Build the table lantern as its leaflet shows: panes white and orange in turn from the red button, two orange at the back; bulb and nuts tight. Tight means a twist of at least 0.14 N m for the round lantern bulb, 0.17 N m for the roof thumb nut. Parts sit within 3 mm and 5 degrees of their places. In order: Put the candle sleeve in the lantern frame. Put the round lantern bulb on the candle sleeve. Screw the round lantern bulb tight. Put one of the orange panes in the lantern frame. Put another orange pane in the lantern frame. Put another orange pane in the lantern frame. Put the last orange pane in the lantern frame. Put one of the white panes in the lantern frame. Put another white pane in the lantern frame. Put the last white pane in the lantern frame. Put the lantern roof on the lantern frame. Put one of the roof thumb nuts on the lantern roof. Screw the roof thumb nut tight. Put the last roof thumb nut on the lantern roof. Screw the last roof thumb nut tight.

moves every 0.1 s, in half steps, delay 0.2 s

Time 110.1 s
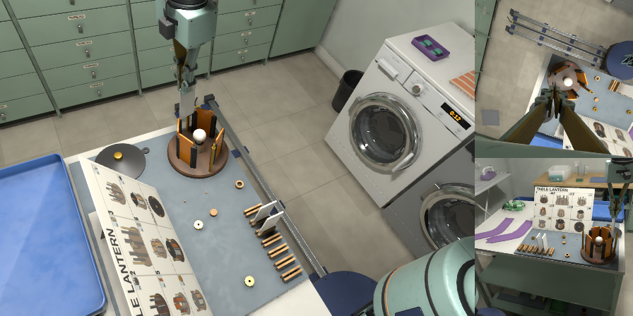C555 R491647410500600500566500425002e580514350

hold
hold
R500518500
R497540500
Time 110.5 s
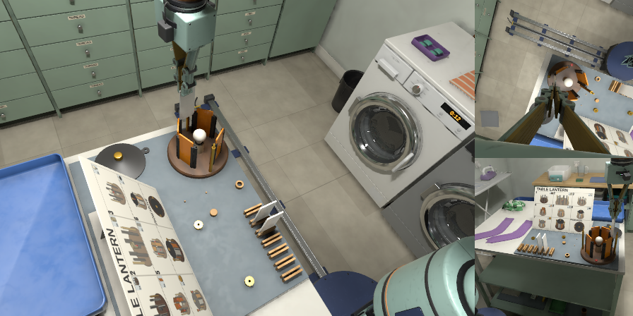C555 R491649410501600500566500425002e579515350

R497568500
R497582497
R498584499
R500574497
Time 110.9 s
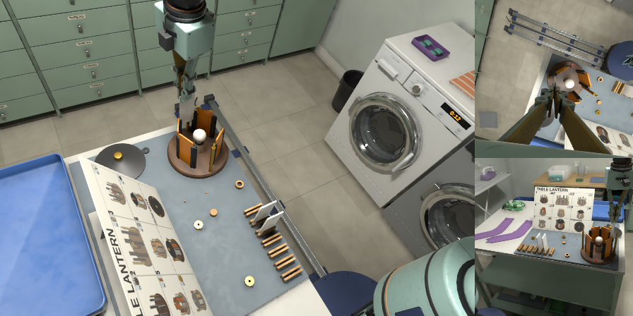C555 R491657410501600500566499425002e577518351

R503550497
R501528498
R500510497
R500504497
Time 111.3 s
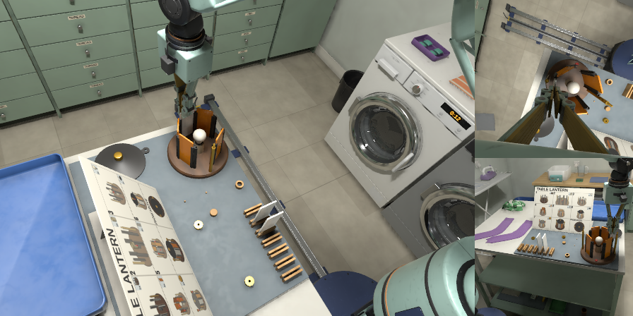C555 R491672410500600500567500425002e573524354

hold
hold
R500500500500500500500
hold
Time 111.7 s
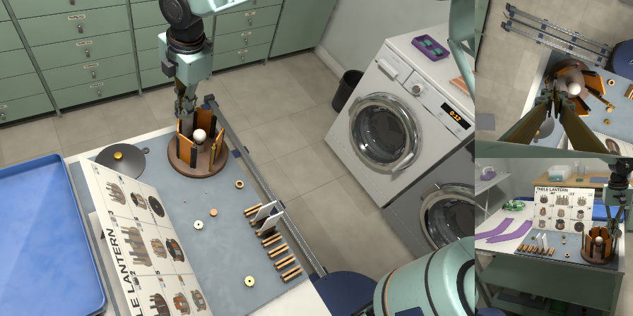C555 R491674410500600500567500425002e573524354

hold
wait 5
R500500500500500500514
R500500500500500500505
hold
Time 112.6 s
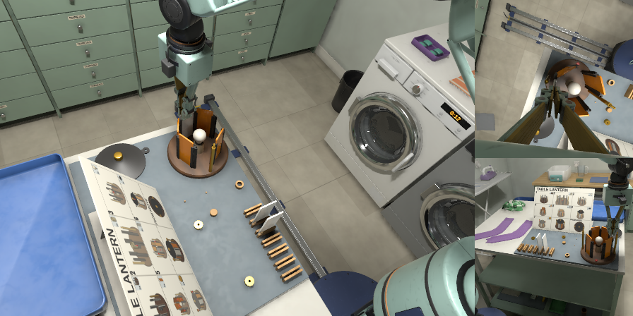C555 R491674410500600500567500426002e573524354

hold
R500496500
R500480500
R505460494
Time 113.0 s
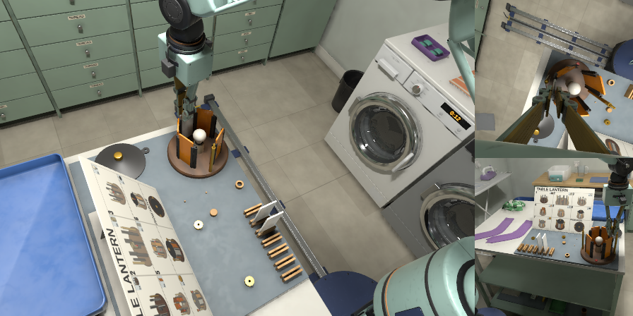C555 R491674410500600500567500426011e573524354

R523444478500502500500
R543440458498504499507
R562452434498506499500
R576474417498508499500
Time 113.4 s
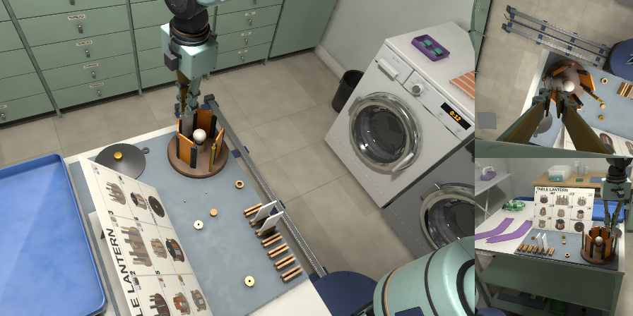C555 R494665407500600500566500425011e576519352

R581490406498508499500
R582494401497508497500
R583498403498510496500
R583498405497510495500
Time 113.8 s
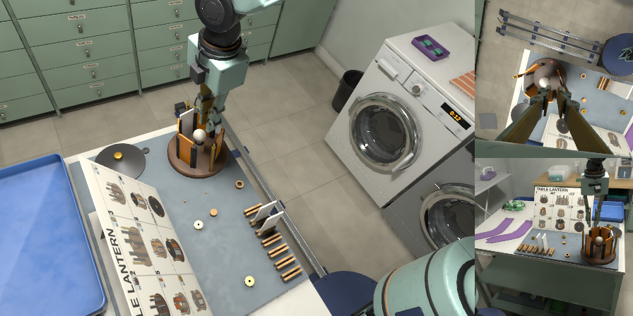C555 R510659388498600501562502421018e588502340

R583498405495508496500
R584500408495508496500
R585508410497508495500
R580516410497508495500
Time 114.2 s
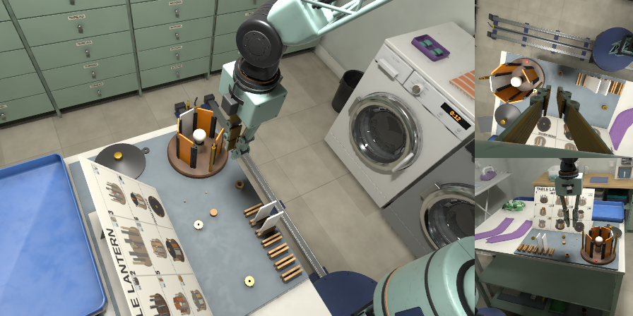C555 R529659367498600502556503417018e600489328

R576522415495508496500
R568528424495508496500
R547538446
R524542468495502496500
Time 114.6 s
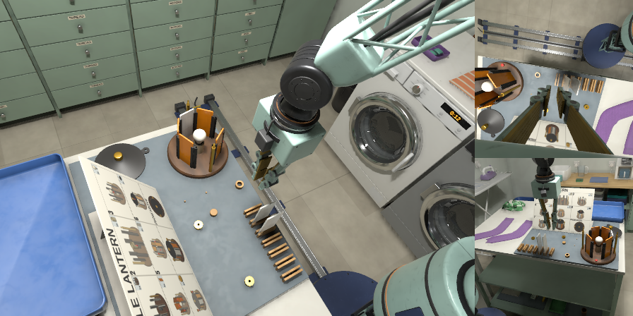C555 R546662348498600502550503414018e608481318

R510532485495502496500
R504518495
R500508500
hold
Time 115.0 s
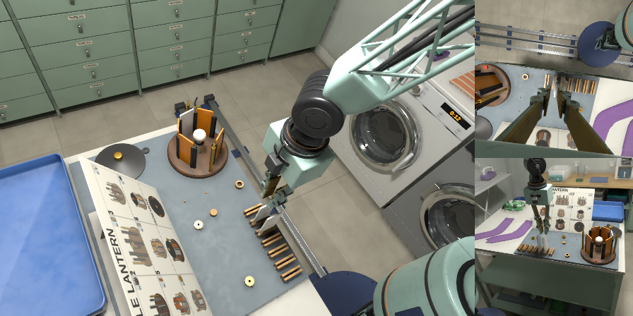C555 R551670342499600500549501413018e606482316

R500500500
hold
hold
R500504500
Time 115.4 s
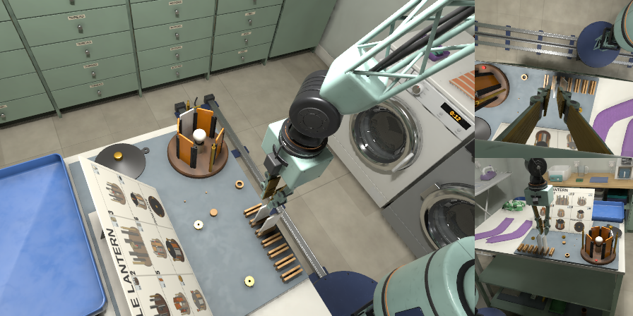C555 R551670342500600500549500413018e605483317

R500520497
R500538497
R500538497
R500526497
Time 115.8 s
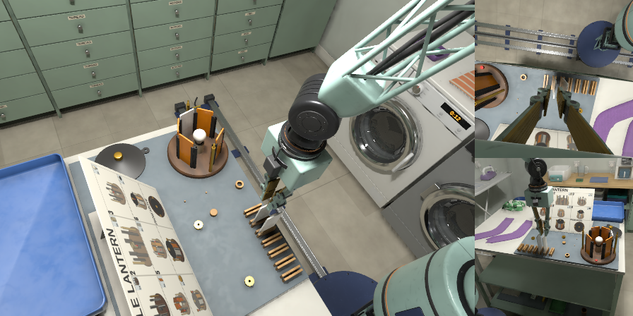C555 R551673342500600500549500413018e603484318

R500510497
hold
hold
R500500500500500500482
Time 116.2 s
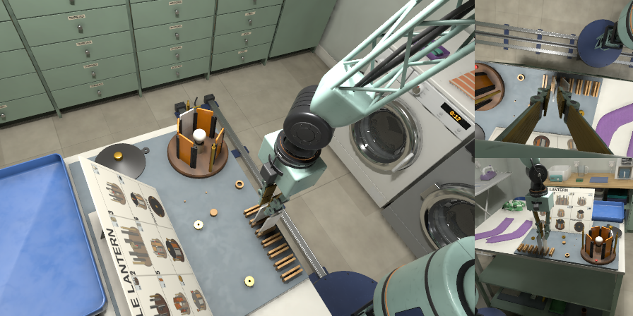C555 R551678341500600500549500413018e598487320

hold
hold
hold
hold
hold
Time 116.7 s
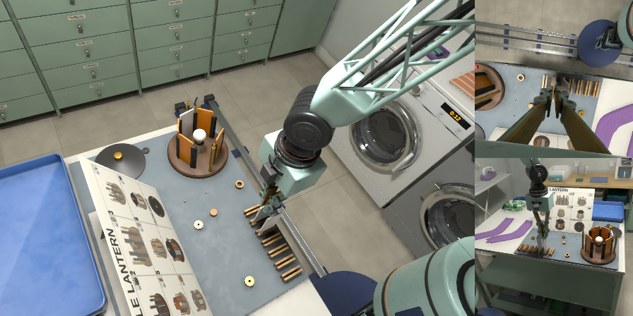C555 R551678341500600500549500413003e598487320

hold
hold
R500482500
R497460500500498500500
R495434509500492500500
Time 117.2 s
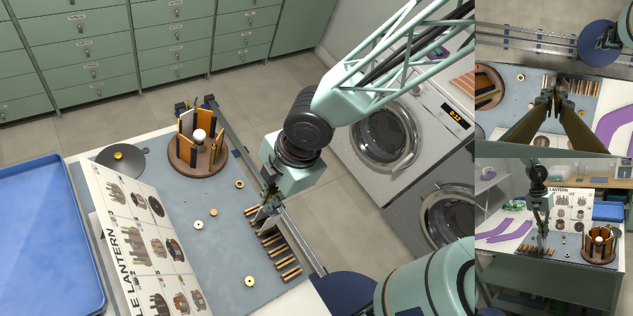C555 R551678341500600500549500413002e598487320

R486418527500480500500
R471418554498462499500
R459432578500448497500
R452446593500440497500
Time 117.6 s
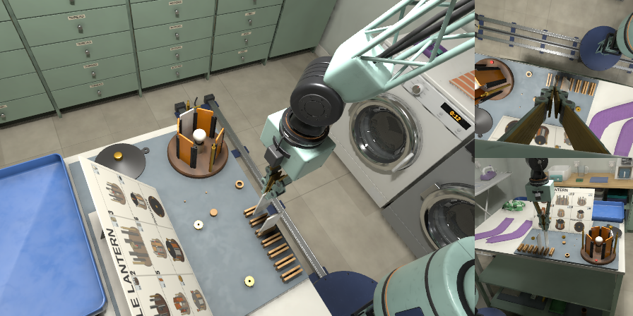C555 R549663345499600500558500419002e608481316

R449454596501436498500
R448458597503436503500
R448460597503436503500
R448460597503436503500
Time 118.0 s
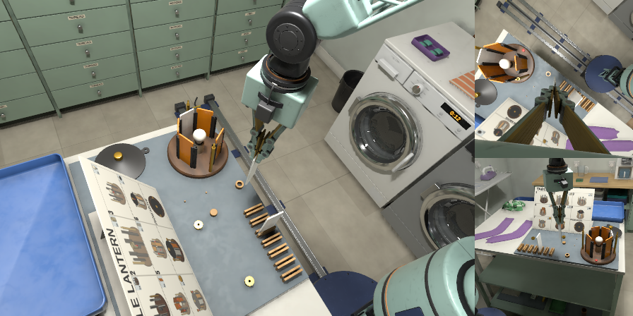C555 R538650365501600498589498454002e610482323

R447462596503436503500
R449466596503436503500
R452472595505438504500
R455488590505440504500
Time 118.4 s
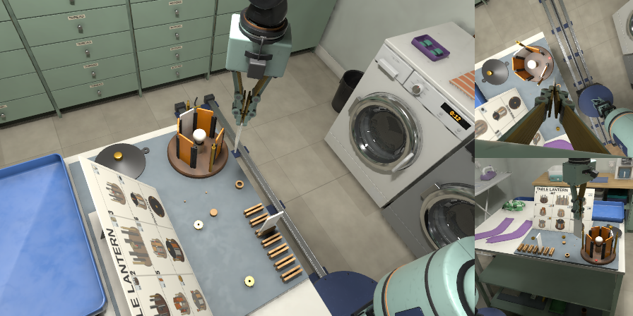C555 R527641385501600498600499501002e606487332

R459504578503446503500
R468528557504462501500
R482542534504478501500
R492536516505490504500
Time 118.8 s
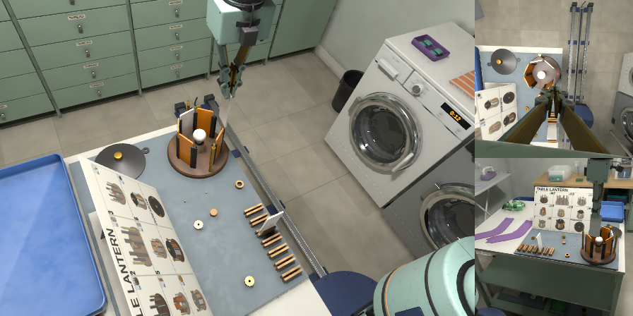C555 R518639403501600498591500542002e600495342

R499520507
hold
hold
hold
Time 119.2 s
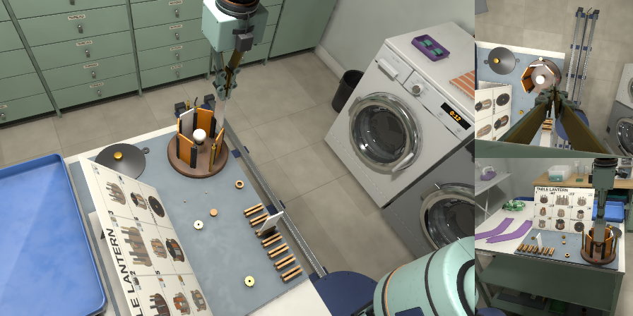C555 R517646406500600500588500548002e596499346

hold
hold
R502502501500498500500
R503502500
R503504500
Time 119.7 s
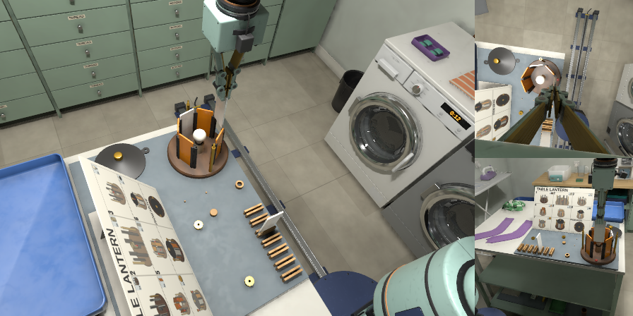C555 R517646407500600500588500548002e597499346

R503506500
R500508500
R500508500
R500508500
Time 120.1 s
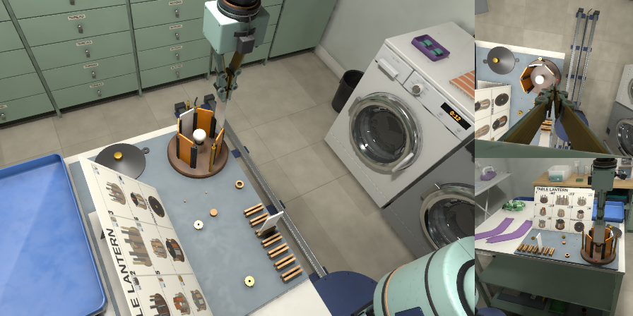C555 R517647407500600500587500549002e597499346

R500508500
R500506500
hold
hold
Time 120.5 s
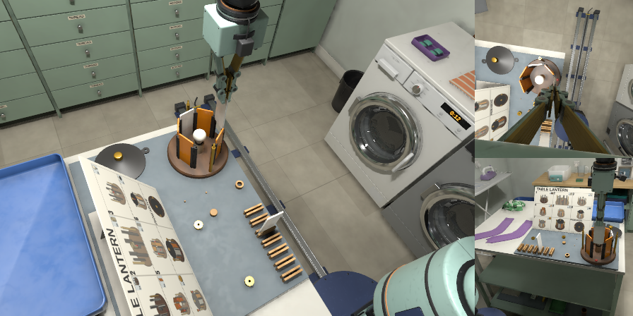C555 R517649407500600500587500549002e596499346

hold
R500516500
R499536502
R497564500
R497582497
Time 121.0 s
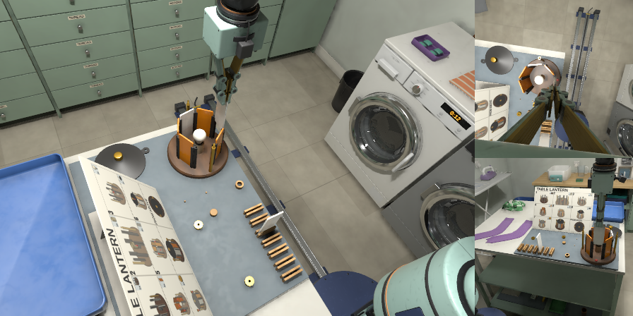C555 R517651407500600500587500549002e596500347

R498584499
R500572500
R500548500
R500528500
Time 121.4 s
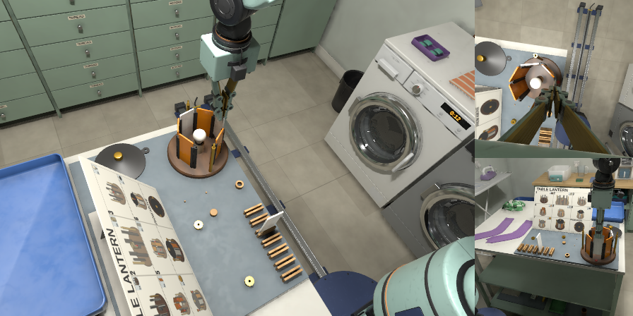C555 R517668406501600500587499549002e589507351

R498512499
hold
hold
R500500500
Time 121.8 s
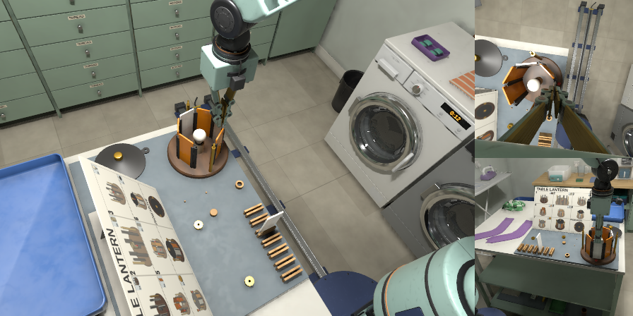C555 R517674406500600500587500549002e587510353

hold
hold
hold
R500500500500500500514
R500500500500500500505
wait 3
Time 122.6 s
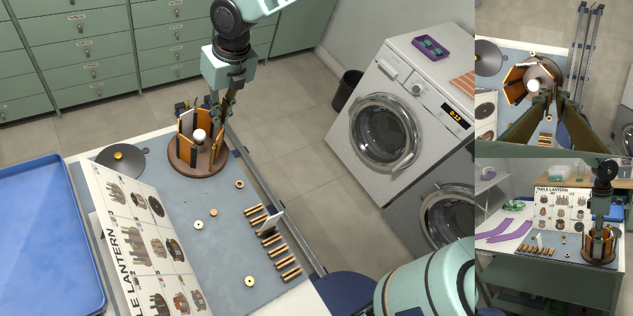C555 R517674406500600500587500549019e587510353

hold
R500492500
R503472500
R509450489500508500500
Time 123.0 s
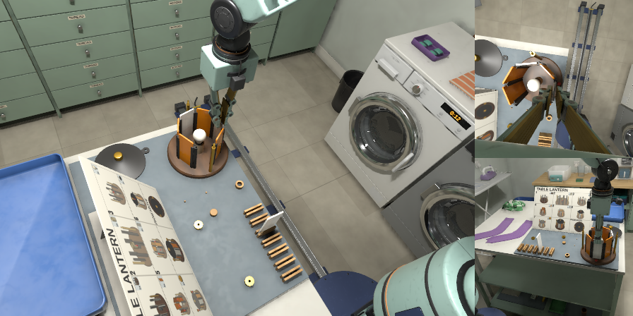C555 R517674406500600500587500549011e587510353

R520438460500524500500
R533444426500542500507
R546462400498558499500
R555480390498566499500
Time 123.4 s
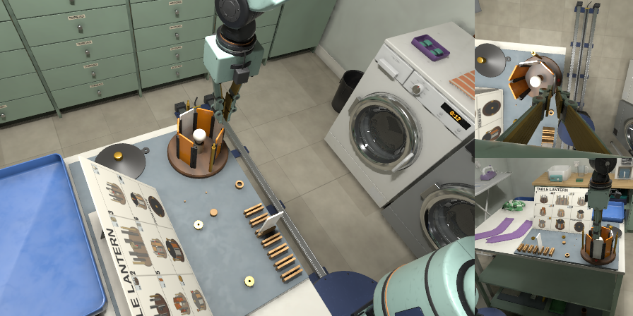C555 R519665403500600500591500541011e592503348

R559492388497568497500
R561496389497568497500
R558500389495568496500
R556502388495566496500
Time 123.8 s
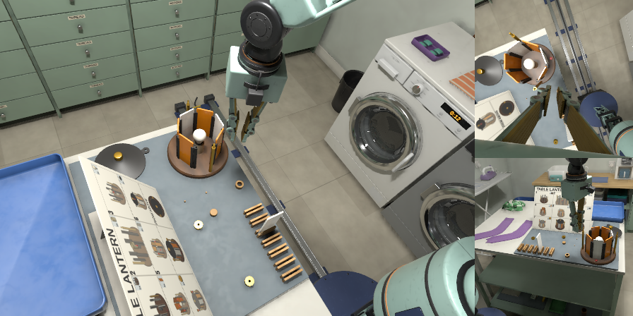C555 R531659380499600501600502494018e602490333

R552504390495566496500
R551508391495564496500
R550514393494564498500
R546522403494560498500
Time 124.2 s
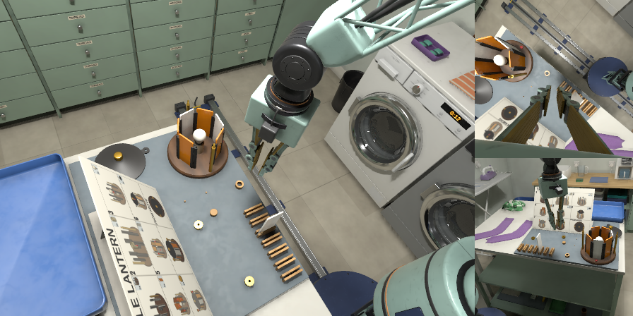C555 R543659355499600502584502445018e609482320

R536532428494544498500
R520540457495526496500
R510534482495512496500
R502524494
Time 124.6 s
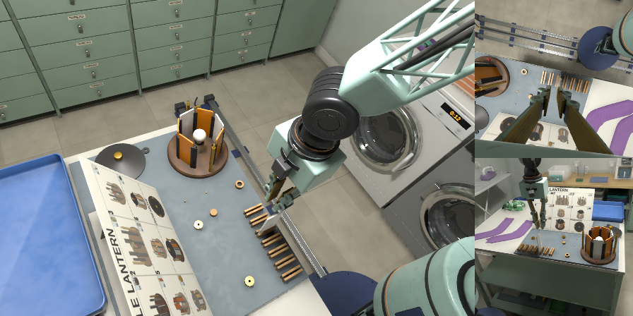C555 R553664335499600502553502415018e611478310

R503510500497500500500
hold
hold
hold
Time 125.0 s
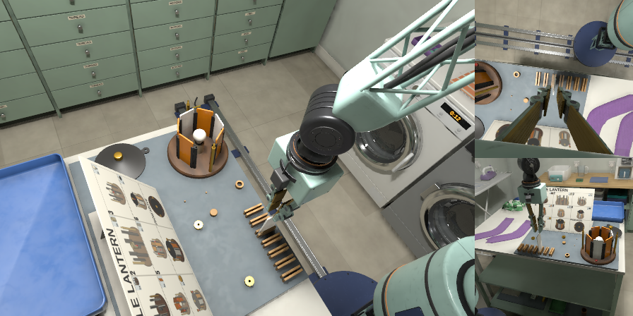C555 R554669333500600500548500412018e607481311

hold
hold
R502512501
R502524504
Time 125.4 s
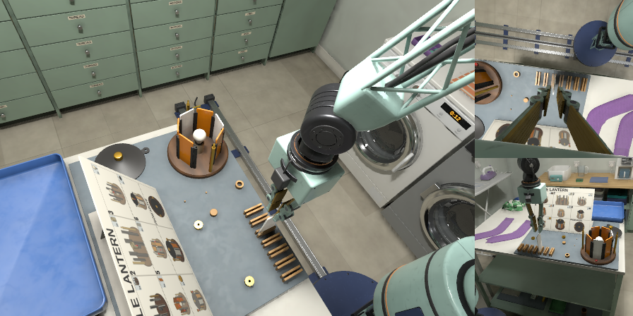C555 R554669333500600500549500413018e607481312

R501534506
R500534503
R500526500
R499516502
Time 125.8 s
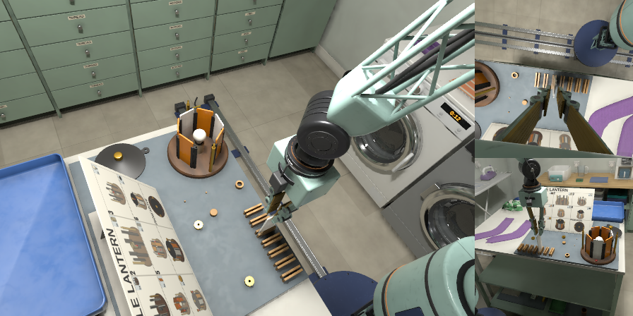C555 R555675334500600500549500413018e603483314

R500508500
hold
hold
R499498502500500500482
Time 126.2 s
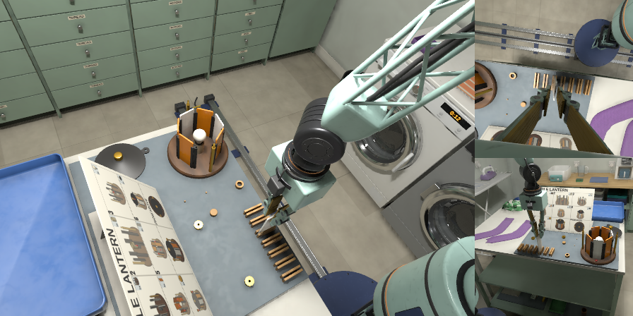C555 R554678334500600500549500413018e599486315

hold
R500500500
hold
hold
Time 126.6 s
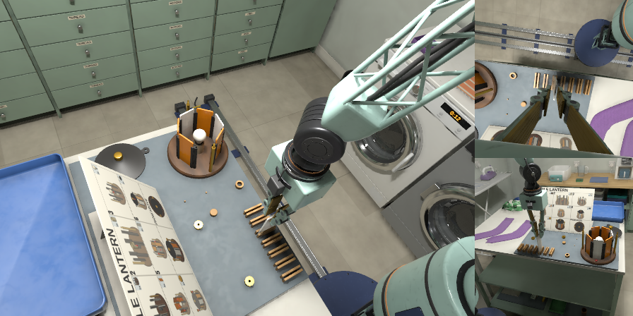C555 R554678334500600500549500413014e600485315

hold
hold
hold
R500480500
R499454502
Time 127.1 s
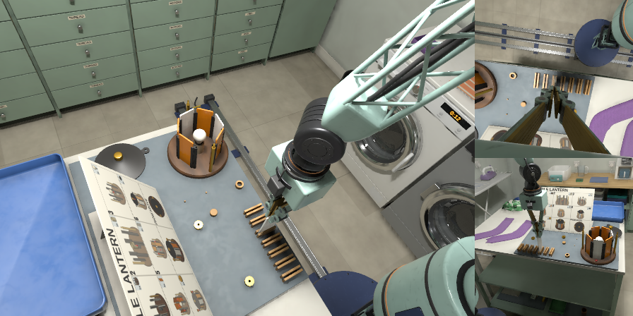C555 R554678334500600500549500413002e600486315

R491420511500502500500
R475402524500504500500
R457404545500506497500
R436416564500508497500
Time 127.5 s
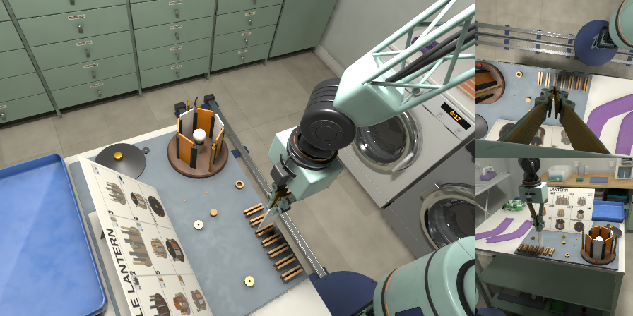C555 R553665335499600500548501412002e608480312

R423432577498510499500
R420440581500512500500
R417448587502512501500
R416450589504510501500
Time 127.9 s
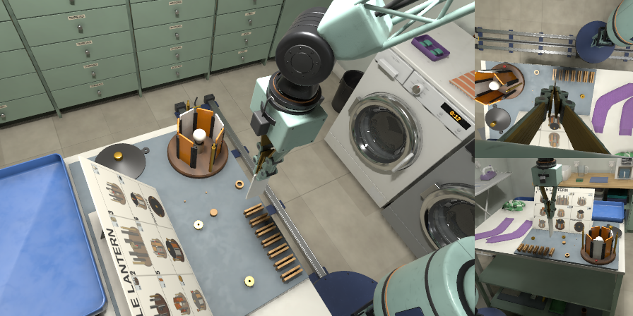C555 R539647349501600498542498409002e614478313

R415456593503510503500
R416466592503512503500
R422488588503512503500
R429514576505510504500
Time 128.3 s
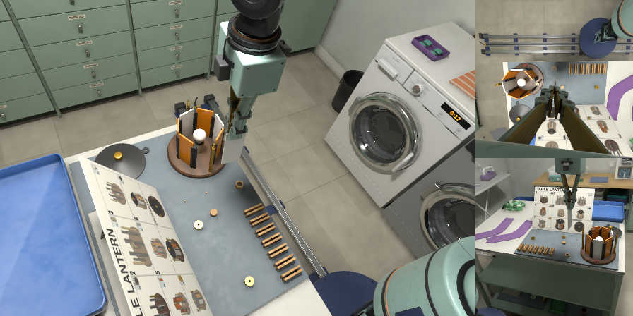C555 R521636369501600498534498406002e606483322

R451542553505506504500
R476556529
R490546512
R495524503
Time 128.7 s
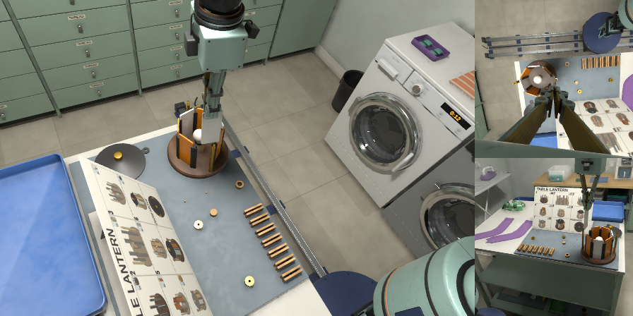C555 R508640383502600498528498404002e595494332

R498508499
R500504500
hold
hold
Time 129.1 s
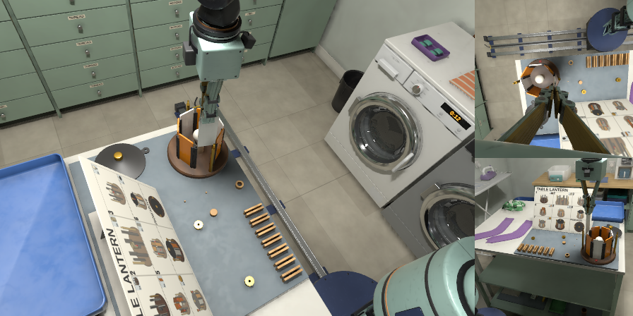C555 R507645383500600500528500404002e593496333

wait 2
R497502500500502500500
R495502503
R495504503
R496508502
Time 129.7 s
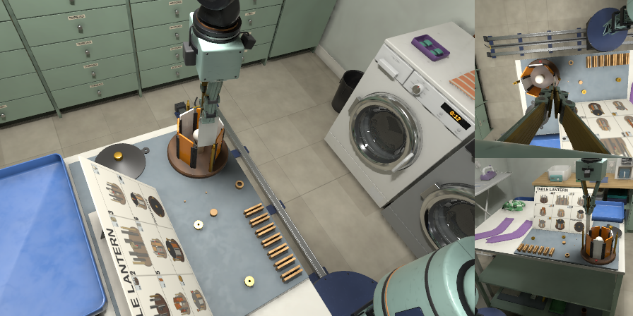C555 R507645383500600500528500404002e592496333

R497508500
R498508499
R500508500
R499508502
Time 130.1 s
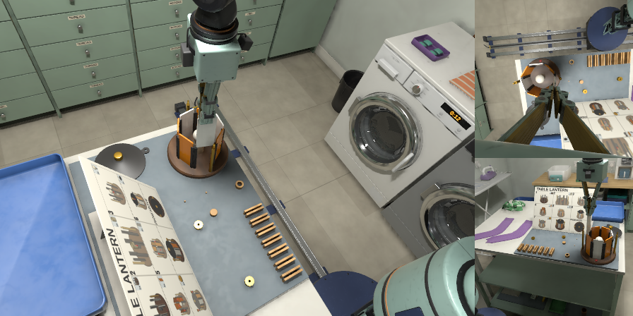C555 R506647384500600500527500404002e591497334

hold
hold
hold
R498516499
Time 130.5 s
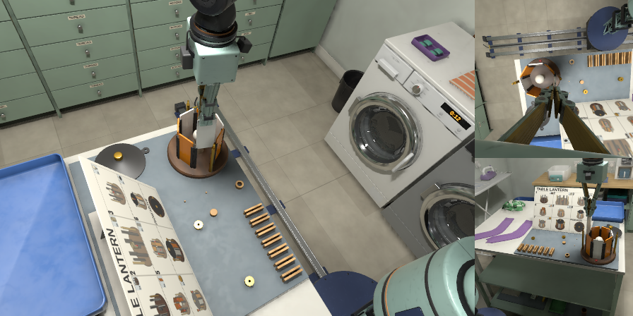C555 R506648384500600499527499404002e590498335

R497538497
R497568497
R498586499
R499586502
